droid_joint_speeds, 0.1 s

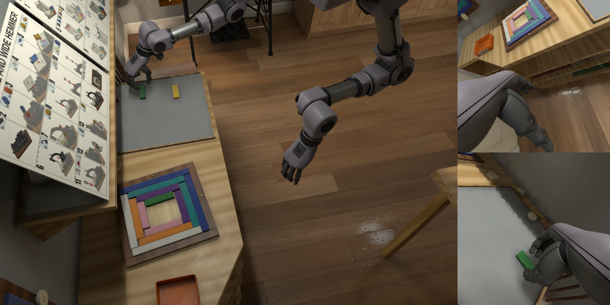R joints 8 12 78 13 -55 -2, 509 -367 867, -9 0 -100, 100 -2 -9, 32, tips 15 24 124, 23 71 125, 5 70 125, -11 40 66, -27 38 59. L joints -32 9 126 6 -80 6, 224 299 915, -38 0 -92, -92 -1 38, 96, tips 15 12 123, 26 -105 124, 5 -106 125, -16 -106 122, -40 -102 103. Torso joints 705. Base. Camera 726 727 1881, -28 -50 -82, -86 52 -3

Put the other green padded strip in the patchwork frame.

[-0.02, -0.09, -0.06, -0.34, 0.16, 0.44, 0.67, 0.000, 0.000, 0.000, 0.000, 0.000, 0.000, 0.000, 0.000, 0.000, 0.000, 0.000, 0.000, 0.000, 0.000, 0.000, 0.00, 0.00, 0.00, 0.00, 0.00, 0.00, 0.00, 0.000, 0.000, 0.000, 0.000, 0.000, 0.000, 0.000, 0.000, 0.000, 0.000, 0.000, 0.000, 0.000, 0.000, 0.000, 0.000, 0.000, 0.000, 0.00]
